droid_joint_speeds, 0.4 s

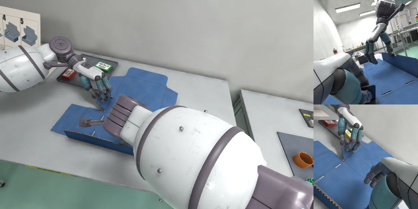R joints -44 144 63 113 57 -49 69, 729 -15 79, -1 -1 -100, 91 41 -1, 72, tips 21 12 153, 30 104 155, 6 104 154. L joints 84 37 -43 68 118 -79 -61, 809 173 58, -18 -49 -86, -21 87 -45, 0, tips 22 -46 152, 29 -63 153, 5 -65 154. Torso joints 376. Base. Camera 454 -207 599, 63 23 -74, 46 -88 13

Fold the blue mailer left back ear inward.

[-0.23, 0.01, 0.01, -0.06, -0.23, 0.03, 0.07, 0.39, 0.000, 0.000, 0.000, 0.000, 0.000, 0.000, 0.000, 0.000, 0.000, -0.02, -0.01, -0.01, -0.02, 0.00, 0.00, -0.02, 1.00, 0.000, 0.000, 0.000, 0.000, 0.000, 0.000, 0.000, 0.000, 0.000, 0.015, 0.000, 0.000, 0.000]
